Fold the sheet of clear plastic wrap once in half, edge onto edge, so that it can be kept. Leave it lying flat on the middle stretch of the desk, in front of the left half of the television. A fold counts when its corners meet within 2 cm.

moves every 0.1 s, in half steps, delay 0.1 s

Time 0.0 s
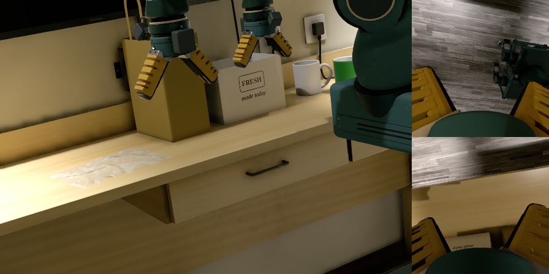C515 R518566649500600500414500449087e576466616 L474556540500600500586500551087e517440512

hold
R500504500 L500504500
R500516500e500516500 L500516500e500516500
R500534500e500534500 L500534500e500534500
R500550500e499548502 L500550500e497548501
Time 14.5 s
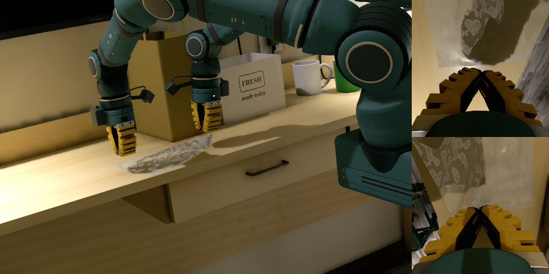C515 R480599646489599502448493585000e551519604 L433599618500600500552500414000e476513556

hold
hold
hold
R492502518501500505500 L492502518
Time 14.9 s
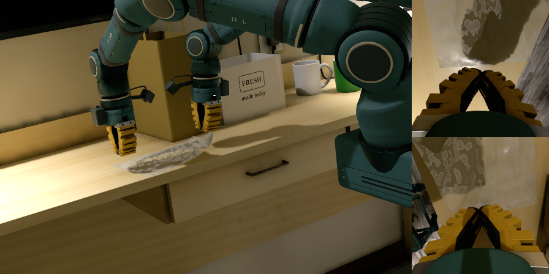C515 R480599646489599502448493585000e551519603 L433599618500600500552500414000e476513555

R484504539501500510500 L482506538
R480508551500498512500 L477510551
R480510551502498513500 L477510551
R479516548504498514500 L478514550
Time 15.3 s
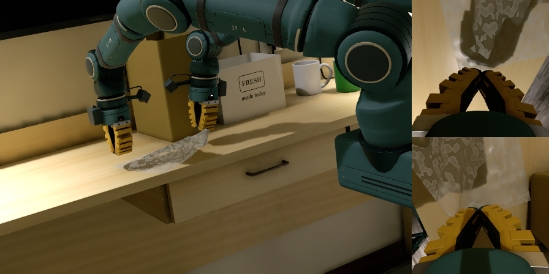C515 R476600654482598502448488585000e552526610 L429601626500600500552500414000e476522563

R479520548504500514500 L479520548
R483528541502498513500 L483530541
R487528530502498513500 L487530530
R494520515501500510500 L494520515
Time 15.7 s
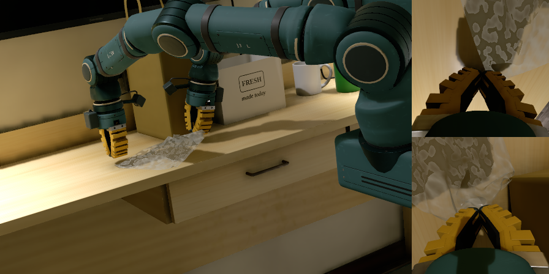C515 R472606663472596504449482584000e553536616 L425606635500600500552500414000e479535573

R497508505501500505500 L497508505
R500500500
hold
hold
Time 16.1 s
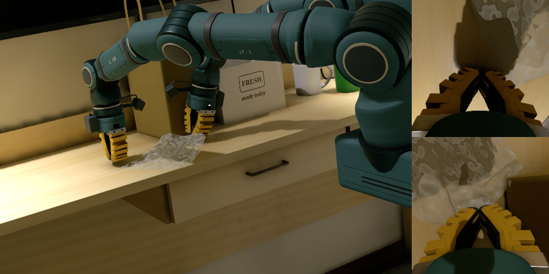C515 R472606663471596504449481584000e554536616 L425607635500600500552500414000e479537574

R500500500500500500514 L500500500500500500514
hold
hold
hold
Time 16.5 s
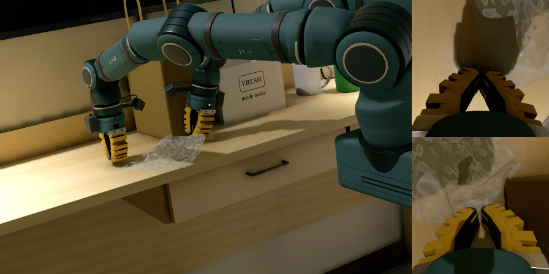C515 R472606663471596504449481584016e554536616 L425607635500600500552500414016e479537574

hold
hold
hold
hold
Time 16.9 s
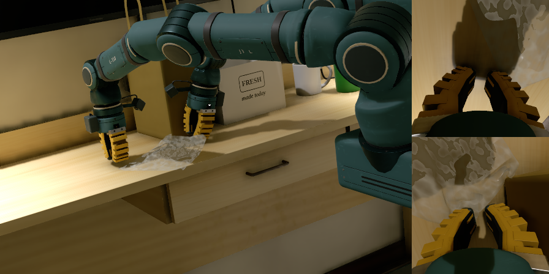C515 R472606663471596504449481584016e554536616 L425607635500600500552500414016e479537574

hold
hold
R501484498500500493515 L501484498500492500515
R505464496498502487500 L503468495500484500500
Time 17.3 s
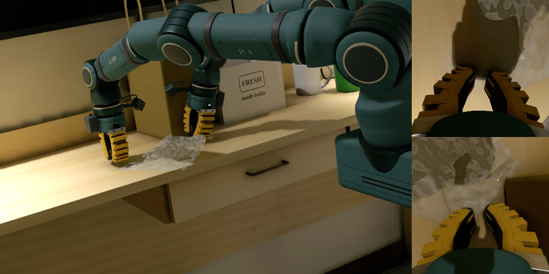C515 R472606663472596504449482584016e554537616 L425606635500600500553500415016e479536574

R512450488496502479500 L511454485500476500500
R520448482496502475500 L520452474500470500500
R530458473495502474500 L528458463500470500500
R535464467495502476500 L534468455500472500500
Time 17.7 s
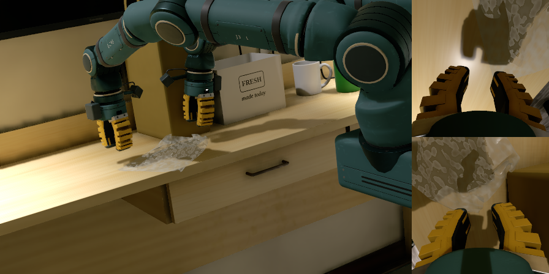C515 R476596660488599502448492585032e553536614 L429597631500600500568500427032e478522567

R538476467496502479500 L536478454500476500500
R533486471497502482500 L533486459501480498500e500446456
R522494483 L520494474e497474470
R509498493 L506500490498496499500
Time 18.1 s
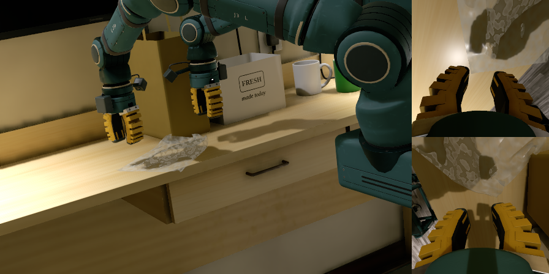C515 R482592654499600500448500586032e552526610 L435594623500600501578501437032e478511559

L500502500
hold
L500500500
hold
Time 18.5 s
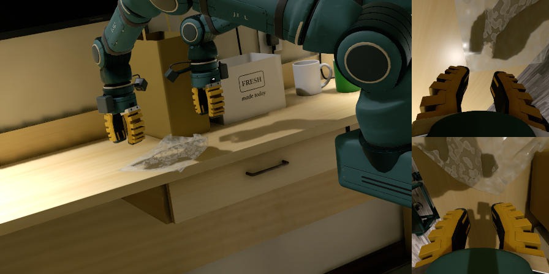C515 R482592654499600500448500586032e552526610 L435594623500600500578500437032e478511559

hold
hold
hold
hold
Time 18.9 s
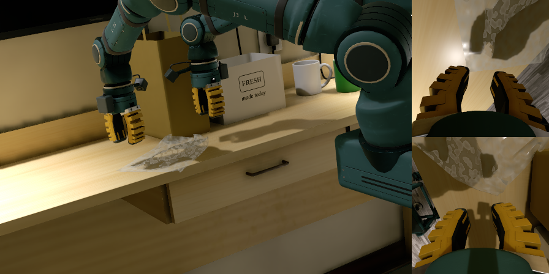C515 R482592654500600500448500586032e552526610 L435594623500600500578500437032e478511559

R486504501503488502467 L507504495500494500500
R473508503507476504500 L518508490500488500500
R467514501508468507500 L522510485500484500500
R470516503508466507500 L520512486500482500500
